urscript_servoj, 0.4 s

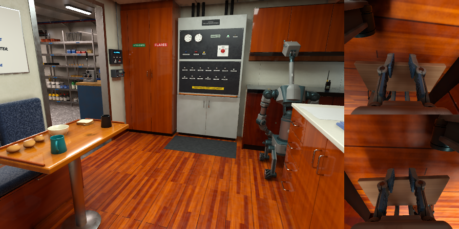R joints 27 7 -48 55 -166 47 128, 317 -71 113, 1 11 -99, -100 -2 -1, 30. L joints 29 10 -55 56 17 -45 -45, 312 75 113, 2 -12 -99, 100 2 2, 30. Torso joints 74. Base. Camera -2497 682 1270, 94 25 -25, 26 -97 0
servoj([0.4764, 0.1203, -0.8447, 0.9588, -2.8955, 0.8169, 2.2399]) # right
rq_move(176) # right
servoj([0.5036, 0.1681, -0.9578, 0.9774, 0.2883, -0.7900, -0.7797]) # left
rq_move(174) # left
set_torso([0.074])
set_base([0.000, 0.000, 0.0000])

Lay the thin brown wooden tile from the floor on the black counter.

servoj([0.4398, 0.0541, -0.8035, 0.8194, -2.8580, 0.7595, 2.1585]) # right
rq_move(175) # right
servoj([0.4619, 0.1125, -0.9407, 0.8547, 0.3434, -0.7245, -0.8525]) # left
set_torso([0.108])
